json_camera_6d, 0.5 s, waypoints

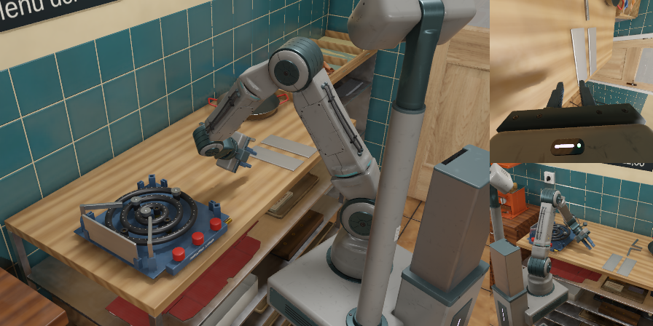R 15 -13 1480, 50 21 84, 40 -92 -1, 30. Base. Camera 845, 0 -85 -53
{"arm": {"position": [0.015, -0.013, 1.480], "rotation": [-0.769, -0.341, 0.541, 0.402, -0.916, -0.006], "gripper": 0.030}, "base": [0.000, 0.000, 0.000]}

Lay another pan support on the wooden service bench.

{"arm": {"position": [-0.085, 0.048, 1.333], "rotation": [-0.502, -0.459, 0.733, 0.774, -0.617, 0.144], "gripper": 0.030}, "base": [0.000, 0.000, 0.000]}
